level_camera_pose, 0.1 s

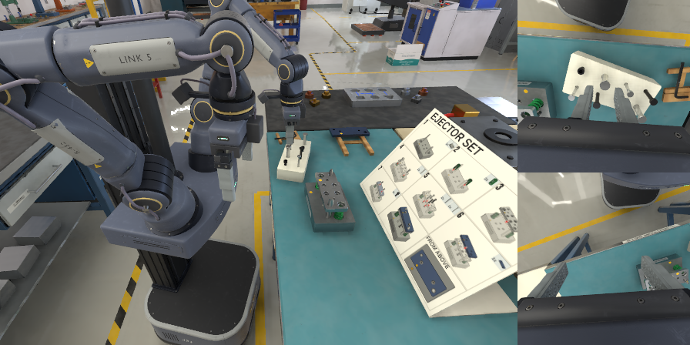R -44 309 394, 0 100 0, 22 0 97, 110. L 90 466 778, 0 100 0, 0 0 100, 31. Base. Camera 589, -1 62 79, 100 2 0
R489577348500600500522500597110 L523616445500600500500500600031 B500500500

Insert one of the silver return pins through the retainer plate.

L522617445500600500498500600031
